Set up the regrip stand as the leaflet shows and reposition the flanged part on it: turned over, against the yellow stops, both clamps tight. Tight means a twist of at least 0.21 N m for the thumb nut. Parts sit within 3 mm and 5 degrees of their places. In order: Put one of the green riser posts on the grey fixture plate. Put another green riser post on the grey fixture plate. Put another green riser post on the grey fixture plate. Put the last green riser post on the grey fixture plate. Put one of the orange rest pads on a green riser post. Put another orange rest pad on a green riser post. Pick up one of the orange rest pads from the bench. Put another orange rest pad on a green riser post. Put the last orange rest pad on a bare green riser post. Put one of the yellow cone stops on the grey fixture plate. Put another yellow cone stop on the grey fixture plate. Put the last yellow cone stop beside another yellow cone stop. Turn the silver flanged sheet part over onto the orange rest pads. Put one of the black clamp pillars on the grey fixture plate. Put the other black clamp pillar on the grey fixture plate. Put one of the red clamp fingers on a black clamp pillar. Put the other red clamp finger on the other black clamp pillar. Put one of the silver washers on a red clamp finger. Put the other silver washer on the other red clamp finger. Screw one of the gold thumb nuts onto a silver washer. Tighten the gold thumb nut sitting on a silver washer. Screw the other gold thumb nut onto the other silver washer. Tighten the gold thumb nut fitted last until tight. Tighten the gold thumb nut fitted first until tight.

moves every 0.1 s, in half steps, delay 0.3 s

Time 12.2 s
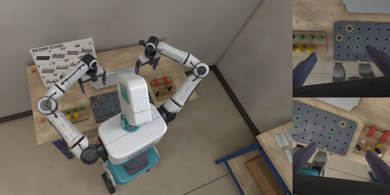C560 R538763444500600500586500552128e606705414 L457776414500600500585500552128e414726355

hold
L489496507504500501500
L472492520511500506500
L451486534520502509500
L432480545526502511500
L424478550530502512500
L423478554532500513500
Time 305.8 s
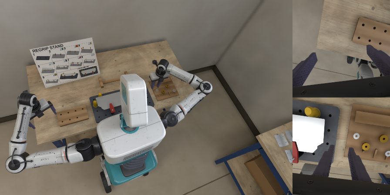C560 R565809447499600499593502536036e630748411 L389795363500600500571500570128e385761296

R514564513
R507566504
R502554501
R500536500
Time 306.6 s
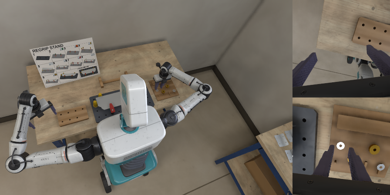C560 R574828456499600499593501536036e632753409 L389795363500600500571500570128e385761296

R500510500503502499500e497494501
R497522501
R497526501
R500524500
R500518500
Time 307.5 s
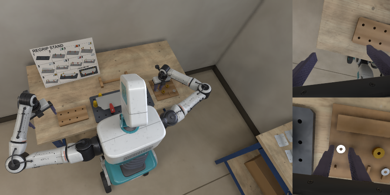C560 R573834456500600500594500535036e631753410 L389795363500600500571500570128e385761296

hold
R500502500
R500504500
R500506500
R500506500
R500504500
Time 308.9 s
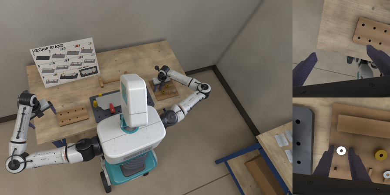C560 R573836456500600500593500536036e631753410 L389795363500600500571500570128e385761296

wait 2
R500502500
hold
R500504500
R500504500498500499496
hold
R502502501
hold
R500502500500500500496
hold
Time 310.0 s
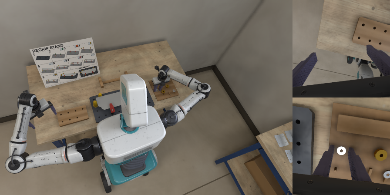C560 R573836456500600500593500536036e630753411 L389795363500600500571500570128e385761296

R500502500500500500496
hold
R502502501500500500496
hold
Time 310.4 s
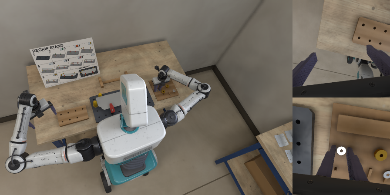C560 R573836456500600500593500536028e630753411 L389795363500600500571500570128e385761296

R502502501500500500496
hold
hold
hold
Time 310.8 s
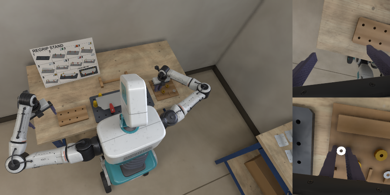C560 R573836456500600500593501536022e630753410 L389795363500600500571500570128e385761296

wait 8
R500500500
hold
R500496500
R500492500
R500486500
R500486500
R500492500
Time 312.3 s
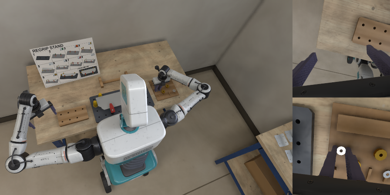C560 R573836456500600500593500536022e631753410 L389795363500600500571500570128e385761296

hold
hold
R499492502
R499482502
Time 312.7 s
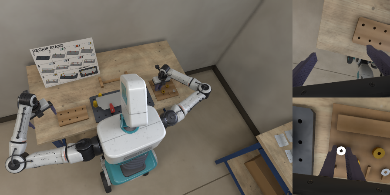C560 R573834456500600500593500536022e631753410 L389795363500600500571500570128e385761296

R500470500
R501456498
R500436500
R497420501
R491422495
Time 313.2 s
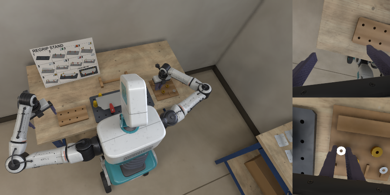C560 R573830456499600500593501536022e631753410 L389795363500600500571500570128e385761296

R482434485
R465456473
R450478462
R437490455e478478522
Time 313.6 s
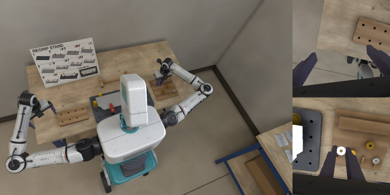C560 R572814456499600500593501536022e631750409 L389795363500600500571500570128e385761296

R431498454
R427500452
R426502452
R426500452e453474533
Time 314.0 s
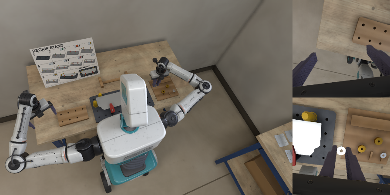C560 R562808448500600500593500536022e628747413 L389795363500600500571500570128e385761296

R424498449
R426498450
R426500450
R428500450
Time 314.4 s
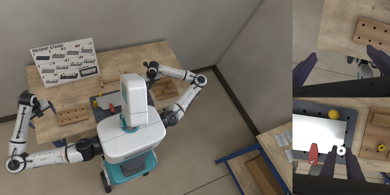C560 R548808439500600500593500536022e619742420 L389795363500600500571500570128e385760296

R428500450e428474526
R426498450
R426498450
R424500449
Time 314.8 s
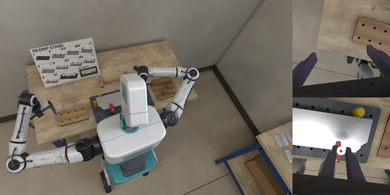C560 R530808427500600500593500536022e604737428 L389795363500600500571500570128e385761296

R424500449e413480509
R426500450
R429500448
R427502448
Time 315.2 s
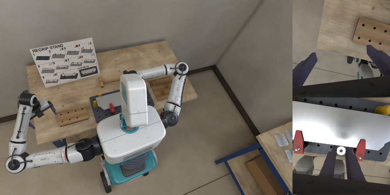C560 R513808416500600500593500535022e586732433 L389795363500600500571500570128e385761296

R428502450
R438506458e427494486
R454514468 Le499492496
R474522483
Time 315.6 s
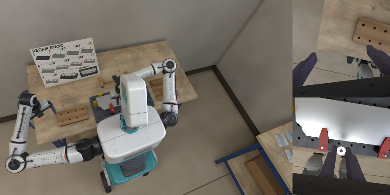C560 R497808405500600500593500536022e566729433 L389795363500600500571500570128e385761296

R491526495
R500522500
R502516501
R501510503
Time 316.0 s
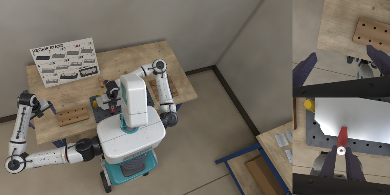C560 R487811398500600500593500536022e553729431 L389795363500600500571500570128e385760296

R502506501
hold
hold
hold
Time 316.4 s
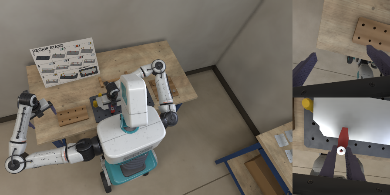C560 R487814398500600500593500536022e552731431 L389795363500600500571500570128e385760295

R502504501
R503508499
R503508499
R502506501
hold
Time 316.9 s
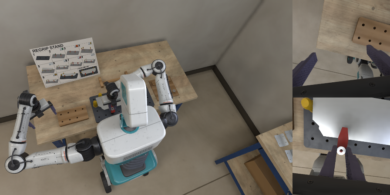C560 R487815398500600500593500536022e553731431 L389795363500600500571500570128e385760295

hold
hold
R498500499500498500500
R498502499
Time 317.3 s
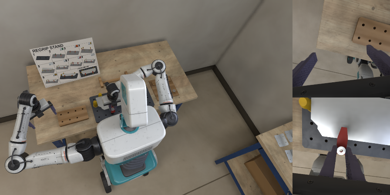C560 R488816398500600500593500536022e553732432 L389795363500600500571500570128e385760295

hold
R500504500
R500504500
R500506500
R500506500
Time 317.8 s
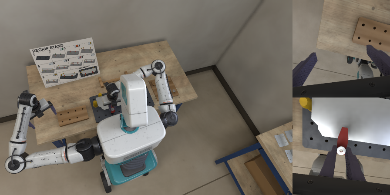C560 R487817398500600500593500536022e552732432 L389795363500600500571500570128e385760295

R500506500
R500508500
R500510500
R500508500
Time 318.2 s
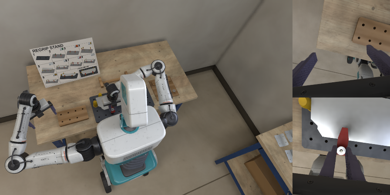C560 R487818398500600500593501536022e552733432 L389795363500600500571500570128e385760295

R498508499
R498508499
R499508502
R500500500
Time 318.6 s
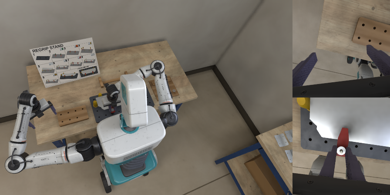C560 R487820398500600500593500536022e552734432 L389795363500600500571500570128e385760295

hold
hold
hold
hold
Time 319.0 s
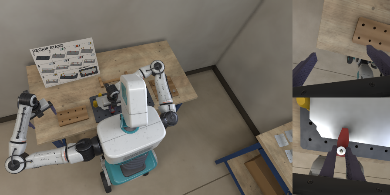C560 R487820398500600500593500536022e552734432 L389795363500600500571500570128e385760295

hold
R499504502
R499506502500502500500
hold
hold
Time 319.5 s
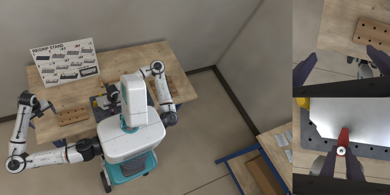C560 R487820398500600500593500536022e552734432 L389795363500600500571500570128e385760295

R500500500
hold
hold
hold
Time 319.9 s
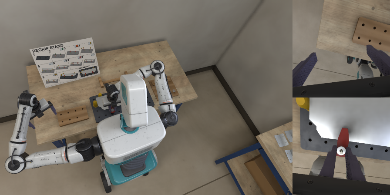C560 R487820398500600500593500536022e552734432 L389795363500600500571500570128e385760295

R500502500500500500514
hold
hold
hold
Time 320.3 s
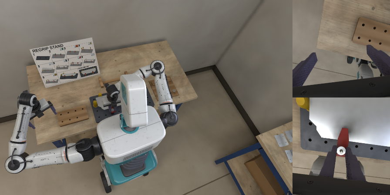C560 R487820398500600500593500536022e552734432 L389795363500600500571500570128e385760295

hold
hold
R500480500
R504460501
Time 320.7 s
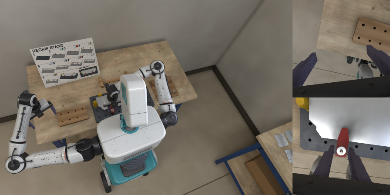C560 R487820398500600500593500536036e552734432 L389795363500600500571500570128e385760295

R518452508
R533456515500502500500
R554474527
R572492537500504500500
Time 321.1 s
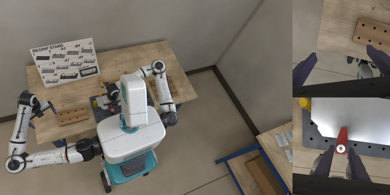C560 R488815398500600500593501536036e553732432 L389795363500600500571500570128e385760296

R581500540501504498500e593502506
R581498540501504498500
R582498538501504498500
R582500538501504498500
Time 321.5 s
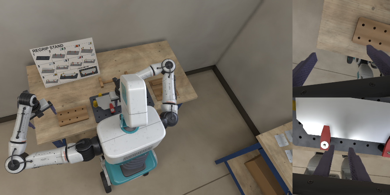C560 R501810405499600500594501533036e567730433 L389795363500600500571500570128e385760295

R582500538501504498500e595514481
R580498540501504498500
R580498540501504498500
R580500538499504497500
